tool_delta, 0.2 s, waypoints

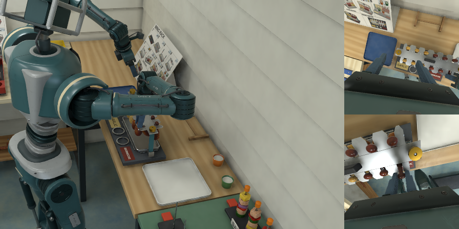R -43 1039 1457, -12 99 -4, 34 0 -94, 20. L -96 905 1681, 27 92 30, 38 18 -91, 80. Base. Camera 1209, 5 56 83, 100 -9 0

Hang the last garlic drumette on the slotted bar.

R521500497500490500498 L500500500 B500500500
